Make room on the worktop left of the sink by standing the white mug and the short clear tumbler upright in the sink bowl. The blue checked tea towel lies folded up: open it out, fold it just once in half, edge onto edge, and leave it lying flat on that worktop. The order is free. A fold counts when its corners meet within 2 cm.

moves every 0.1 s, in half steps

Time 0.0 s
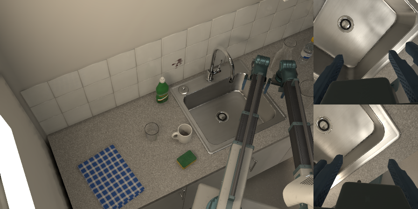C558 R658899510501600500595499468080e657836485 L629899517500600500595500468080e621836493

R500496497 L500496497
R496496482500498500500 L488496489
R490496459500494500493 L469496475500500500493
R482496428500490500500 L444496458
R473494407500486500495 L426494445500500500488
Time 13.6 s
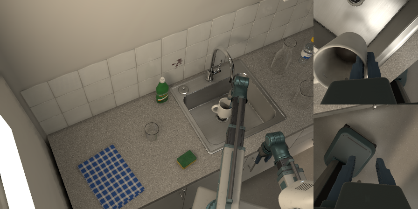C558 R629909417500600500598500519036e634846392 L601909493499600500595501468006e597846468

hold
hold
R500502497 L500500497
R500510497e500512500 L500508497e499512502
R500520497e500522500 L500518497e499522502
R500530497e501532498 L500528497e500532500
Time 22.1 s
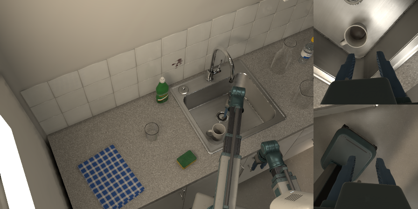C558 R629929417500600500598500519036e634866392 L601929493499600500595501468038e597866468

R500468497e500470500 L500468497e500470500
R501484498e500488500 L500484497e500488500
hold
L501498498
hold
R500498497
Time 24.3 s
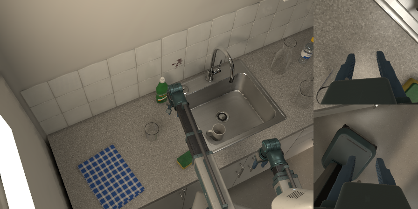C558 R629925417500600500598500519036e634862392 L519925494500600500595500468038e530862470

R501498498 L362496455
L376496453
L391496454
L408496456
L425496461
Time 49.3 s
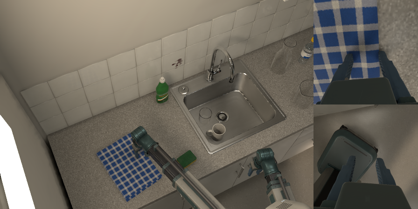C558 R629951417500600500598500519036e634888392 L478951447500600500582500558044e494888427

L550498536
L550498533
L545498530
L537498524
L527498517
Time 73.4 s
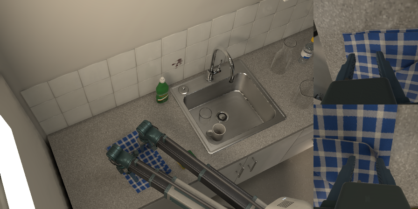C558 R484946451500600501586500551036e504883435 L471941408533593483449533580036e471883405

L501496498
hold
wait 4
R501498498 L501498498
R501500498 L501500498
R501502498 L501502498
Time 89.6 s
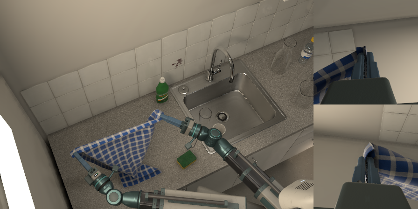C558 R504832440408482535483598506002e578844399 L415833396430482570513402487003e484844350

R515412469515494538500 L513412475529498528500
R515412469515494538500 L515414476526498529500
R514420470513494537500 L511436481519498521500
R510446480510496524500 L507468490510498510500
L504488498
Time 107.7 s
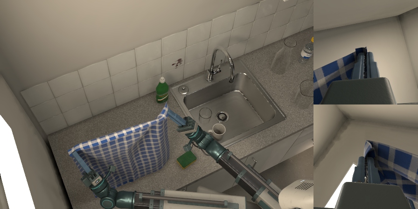C558 R511799425432429517431570518002e570844397 L423800383451429550550430449003e478844349

R493550520492508467500 L494548523477498476500
R490558527490510466500 L489558529474498474500
R486562537490510466500 L486562537474498474500
R479558549491510469500 L478558548477506476500
R472552559490510473500 L472552559480514480500
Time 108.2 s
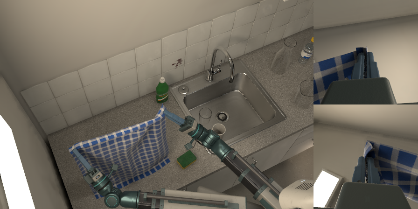C558 R506814435416453528456588516002e575844398 L418815393439453563533412466003e482844350

R468548568490510476500 L467548567480516483500
R466548572492508477500 L464548570482516484500
R465546576492508477500 L466546574482518484500
R464546575491508479500 L468544576480518486500
R462546574491508479500 L466546574480516486500
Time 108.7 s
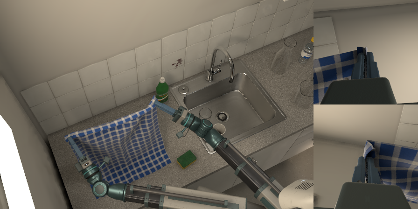C558 R496827455411473538475596511002e569844410 L409827412445472579516404478003e470844357

R460544572491508479500 L468546573480516486500
R461544575491508481500 L468544573482514487500
R464544575491508481500 L468542573481512489500
R465544573491508481500 L468542573481510489500
R465544573490508480500 L466542572481510489500
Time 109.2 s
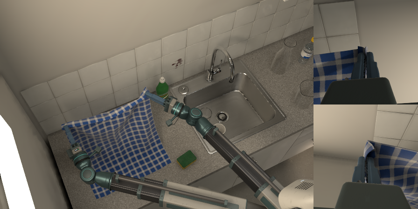C558 R486838475411492545493600504002e559844425 L399839432452492587504400493003e455844369

R466544574490508480500 L466542572483508490500
R467544577490508480500 L465542573480508490500
R468546576490510480500 L464544570480504490500
R468546573488512482500 L464544568481502489500
R467546570488514482500 L465544566481500489500
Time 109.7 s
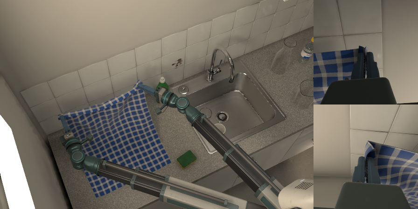C558 R476851495416511553509599494002e547844440 L389851451457511589495401510002e442844385

R470544569488514482500 L466542564480500490500
R476538561489512485500 L471536558483500493500
R481530550490510486500 L479528549485500494500
R487522535493508490500 L487520535489500495500
R491514523496506492500 L493512524492500497500
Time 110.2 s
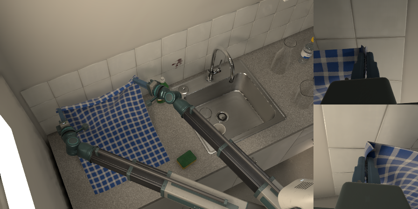C558 R470860509423525559520597484002e536844452 L383860464458525587489403523002e433844399

R497506510 L496504512
L500498503498500499500
hold
hold
hold
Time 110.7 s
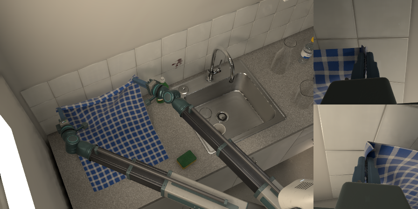C558 R470860510424527559521596484002e534844453 L383861465458526587488404524002e432844401

hold
hold
L502494497
hold
R501496498500500500500
hold
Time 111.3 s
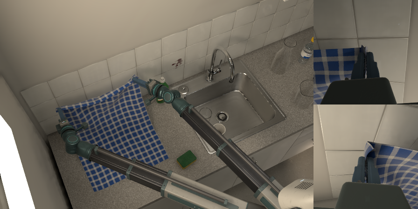C558 R470860510424527559521596484002e534844453 L383861465458526587488404524002e432844401

hold
hold
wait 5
R502504497e499508502 L501502498e497508500
R502516497e499520502 L501514498e497520500
R501532498e498534503 L501530498e497534500
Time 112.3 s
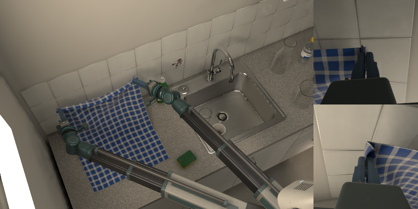C558 R470863509424527559522596484002e534845453 L383864465458526587488404524002e432845401

R501544498e496542502 L502542497e497542500
R503554500e495546504 L502552497e496546502
R503552500e498546503 L501550498e496546502
R503550500e498546503 L501548498e496546502
R502548497e496546502 L501548498e498546503
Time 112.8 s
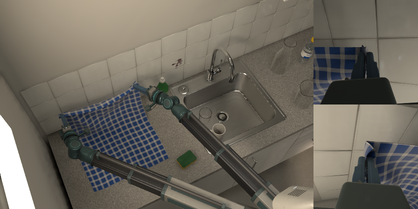C558 R470877510424529559523596483002e534858453 L382877465458528586488404525002e432858401

R502548497e497546500 L502548497e499546502
R501544498e497546500 L502542497e499546502
R501546498e498546503 L503544500e499546502
R501546498e498546503 L501544498e496546502
R502548497e499546502 L501546498e496546502
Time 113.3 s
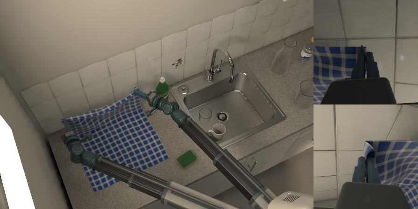C558 R470889510424528559523596483002e534870453 L383890465458528586488404525002e432870401

R503542500e499546502 L502540497e497546500
R503530500e500544500 L501530498e498544499
R503516500e499526502 L501516498e498526499
hold
hold
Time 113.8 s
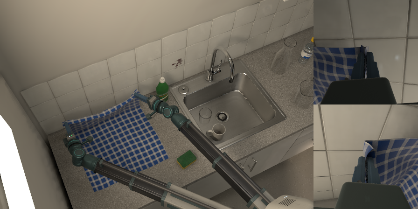C558 R470895510424527559521596484002e534879453 L382896465458526587488404524002e432879401

hold
hold
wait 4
R503498495498500499500 L503496495
R509510484496504495500 L509508487495500497500
R518524471490510490500 L516522474487500493500
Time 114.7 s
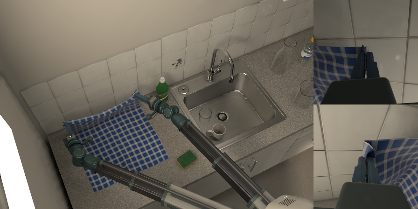C558 R471896509425529560523596482002e534878452 L383897464458528586488404525002e433878400

R527540455484518484500 L524538460480500490500
R535550444480522480500 L531550451475500487500
R539556439479522478500 L532556444473500486500
R540558440476520478500 L534558443470500486500
R539560439475520477500 L538560441469500485500
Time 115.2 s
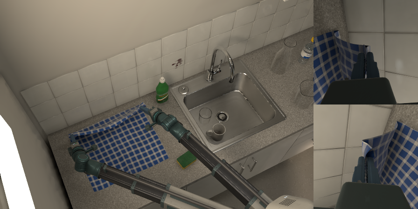C558 R479910495442550564533587462002e533878436 L390910452462549578478413544002e438878394

R540560438472518477500 L541560436467500484500
R538558436472516477500 L541556433467500484500
R540554438472516477500 L539554432467500484500
R539552435471514479500 L539552435467500484500
R539550435470514481500 L539548435467500484500
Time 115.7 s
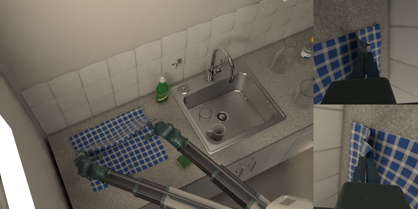C558 R488924480461572558540569440002e531878426 L399924437470572563468430564002e442878388

R539546435468512479500 L532538444472500485500
R533540437470510481500 L518518468484500491500
R519522460481506489500
R509506484
L502496501
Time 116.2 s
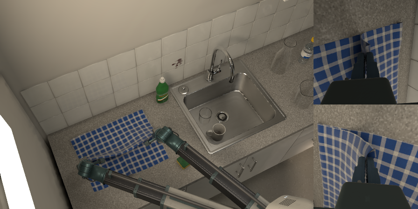C558 R495933467477588542542548423002e529878423 L404931428476583550463444574002e443878387

hold
R500496500500500500500
hold
R500496500
L502494501
hold
L503496500
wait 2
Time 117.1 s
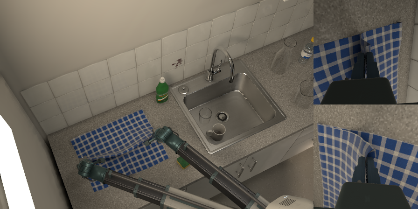C558 R495933467477588542542548423002e529878423 L404931428476583550463444574002e443878388

hold
R504502491494502498500 L508504486494500498500
R510508480489502495500 L515512472486500495500
R515512469484502491500 L520520458480500490500
R519516460481504489500 L526524450473500486500
R521516456478506489500 L530526445470500486500
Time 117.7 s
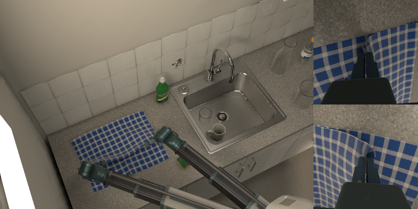C558 R497937461482593533543538418002e528878423 L408935420481590539460457581002e443878387

R523514457478504489500 L530522445470500486500
R519510467481504492500 L524514453477500488500
R512504477487502493500 L517506466483500493500
R507500487493502495500 L510502480491500496500
hold
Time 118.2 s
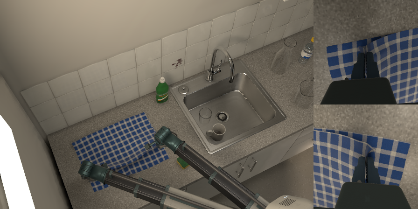C558 R501940454489597521543524413002e527878423 L413940410489597522458475587002e444878388

L501496498
hold
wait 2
R508500489492500497500 L508498489492500497500
R516504474485500494500 L513502475485500494500
R524506463480500490500 L518504464478500489500
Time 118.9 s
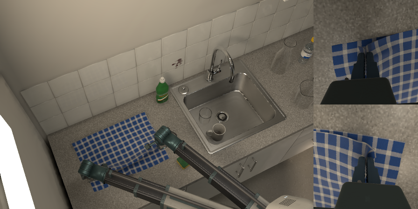C558 R502940451492598516543518411002e526878424 L414940407491598517457481588002e443878388

R526504457475500487500 L520504458475502487500
R524502460477500488500 L518500461477502488500
R519498470481500492500 L515498472481500492500
R513496482 L510496483
R505496493496500499500 L505494493497500498500
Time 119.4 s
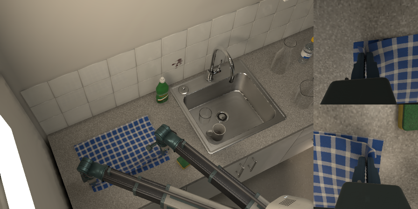C558 R507941443500600500543500410002e526878426 L418941400499600500457500590002e442878391

hold
hold
R501496498
hold
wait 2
R505496493501504498500
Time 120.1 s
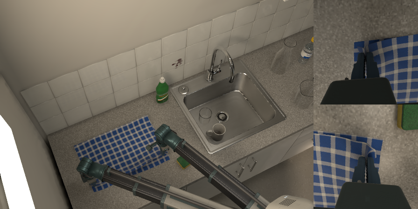C558 R507941443500600499543499410002e526878426 L418941400500600500457500590002e441878391

R508496489
R507496490501504498500
R505496496
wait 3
R501498498 L501496498
R501506498e500510500 L501506498e500510500
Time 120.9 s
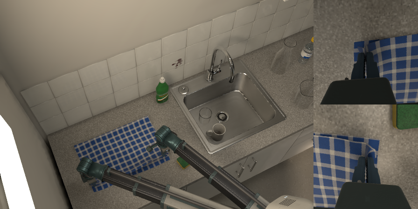C558 R508942441501600500541500409002e527878424 L418942399500600500457500590002e441878391

R501522498e500524500 L501520498e500524500
R503532500e500536500 L503532500e500536500
R503534500e500536500 L503532500e500536500
R501520498e500524500 L503520500e500524500
L501504498
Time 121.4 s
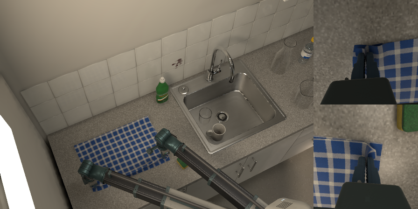C558 R508949441501600500541500409002e527886424 L418949399500600500457500590002e441886391

R501496498
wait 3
L503496500
R503500500 L503498500
R503502500 L501502498
R500504500 L501504498
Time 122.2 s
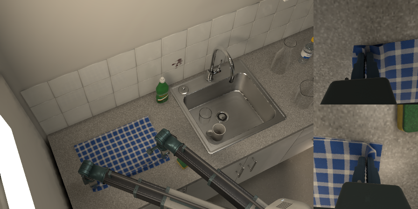C558 R508950441501600500541500409002e527886424 L418949399500600500457500590002e441886390

R500504500 L501504498
R501504498 L503502500
R503502500 L503502500
R501502498 L501500498
R500496500 L500496500
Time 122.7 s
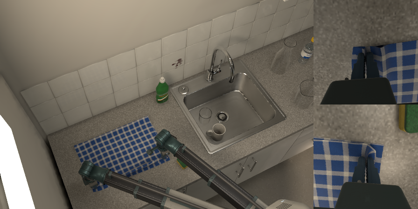C558 R508951441501600500541500409002e527888424 L418951399500600500457500590002e441888390

hold
hold
hold
L503496500
L501496498
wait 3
R503496500500500500538 L501496498500500500538
hold
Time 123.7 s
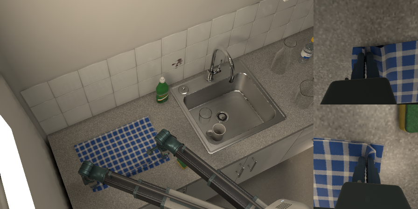C558 R508951441501600500541500409002e527888424 L418951399500600500457500590002e441888390

hold
hold
hold
R501496498
hold
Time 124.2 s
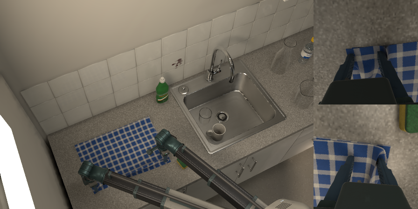C558 R508951441501600500541499409040e527888424 L418951399500600500457500590040e441888390

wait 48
R504496498
hold
hold
hold
R501494498 L502494501
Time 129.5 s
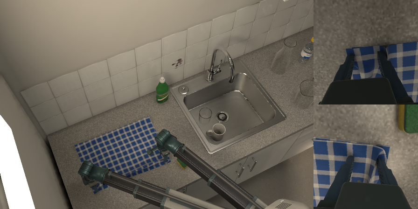C558 R508951441501600500541499409040e527888424 L418951399500600500457500590040e441888390

R501486498e497490500 L502484501e499490502
R501470498e497474500 L503470500e499474502
R501456498e497462500 L501454498e497462500
R503442500e497454500 L501442498e497454500
R503438500e497454500 L501436498e497454500
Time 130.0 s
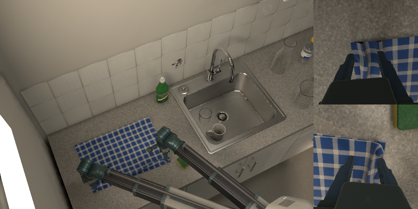C558 R508942441501600500541499409040e527880424 L418942399500600500457500590040e441880391

R502438501e497454500 L501436498e499454502
R500438500e497454500 L501436498e497454500
R501438498e497454500 L503438500e499454502
R501438498e498454499 L503436500e499454502
R501438498e497454500 L503436500e499454502
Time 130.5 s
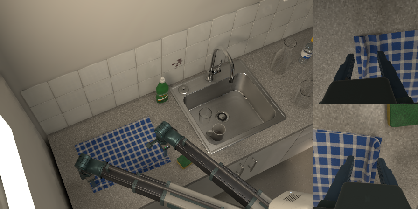C558 R508930441501600500541499409040e527868424 L418930399500600500457500590040e441868391

R503438500e497454500 L501438498e497454500
R503444500e499454502 L501444498e497454500
R503456500e499460502 L501456498e497460500
L501474498
hold
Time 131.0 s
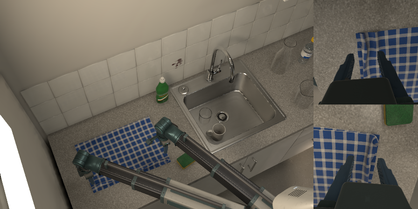C558 R508921441501600500541499409040e527858424 L418921399500600500457500590040e441858390

hold
hold
L503494500
R500496497500500500493 L503494500500500500488
R491496481500506500500 L504494501
R482496467499510502500 L504494501502502501500
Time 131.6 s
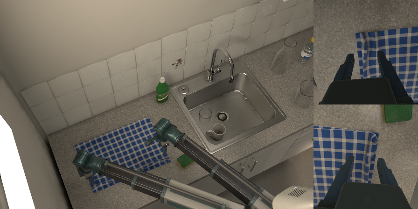C558 R507921440501600500540499408040e526858423 L418921400500600500457500590040e441858391

R485496472499508502500
R495496487
hold
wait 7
R501498498 L503498500
R501508498e498512499 L503508500e497512500
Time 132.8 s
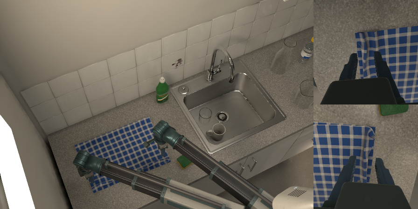C558 R505921436500600499536499407033e525858420 L418921400500600500458500591028e442858390

R501524498e498528499 L501522498e496528502
R503540500e498540499 L501538498e496540502
R502552501e498546499 L501550498e496546502
R502558501e498546499 L503556500e496546502
R501556498e498546499 L503556500e496546502
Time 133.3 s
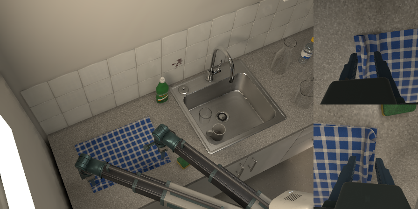C558 R505931437500600499536499407033e525868420 L418931400500600500458500591028e442868390

R501556498e498546499 L503556500e496546502
R501556498e498546499 L501554498e496546502
R503554500e498546499 L501552498e496546502
R503554500e498546499 L501554498e496546502
R503552500e498546499 L501552498e496546502
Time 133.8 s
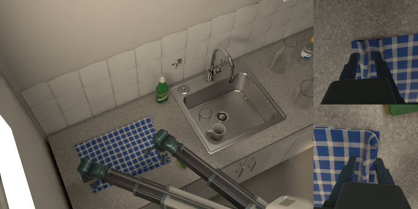C558 R505943436500600499536499407033e525880420 L418943399500600500458500591028e442880390

R501546498e498546499 L501544498e496546502
R501530498e498534499 L503530500e496534502
hold
hold
R503494500
